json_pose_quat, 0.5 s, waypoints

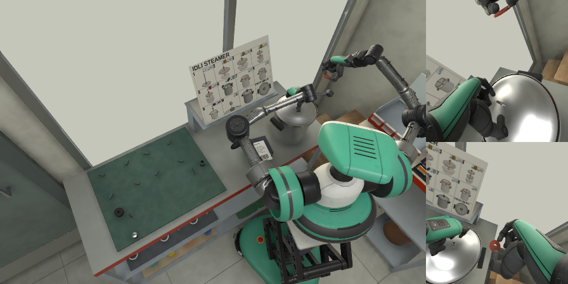R 534 -191 352, -6 25 -97, 98 21 0, 11, tips 17 29 106, 18 65 107, 6 44 68, -10 41 60, -21 40 55. L 510 -62 224, 1 -1 -100, -98 18 -1, 29, tips 17 -15 108, 16 -76 109, 6 -43 74, -10 -40 66, -21 -39 60. Base. Camera -258 520 1252, 53 -12 -84, -22 -98 0
{"right": {"position": [0.534, -0.191, 0.352], "rotation": [0.102, -0.625, -0.770, -0.080], "gripper": 0.011, "thumb": [0.017, 0.029, 0.106], "index": [0.018, 0.065, 0.107], "middle": [0.006, 0.044, 0.068], "ring": [-0.010, 0.041, 0.060], "little": [-0.021, 0.040, 0.055]}, "left": {"position": [0.510, -0.062, 0.224], "rotation": [0.001, -0.640, 0.768, -0.007], "gripper": 0.029, "thumb": [0.017, -0.015, 0.108], "index": [0.016, -0.076, 0.109], "middle": [0.006, -0.043, 0.074], "ring": [-0.010, -0.040, 0.066], "little": [-0.021, -0.039, 0.060]}, "base": [0.000, 0.000, 0.000]}

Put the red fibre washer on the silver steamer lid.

{"right": {"position": [0.512, -0.104, 0.277], "rotation": [0.074, -0.631, -0.771, -0.052], "gripper": 0.009, "thumb": [0.017, 0.030, 0.105], "index": [0.018, 0.064, 0.106], "ring": [-0.010, 0.042, 0.060]}, "left": {"position": [0.530, 0.026, 0.278], "rotation": [-0.083, -0.539, 0.836, -0.057], "gripper": 0.025, "thumb": [0.016, -0.019, 0.107], "index": [0.016, -0.075, 0.108]}}
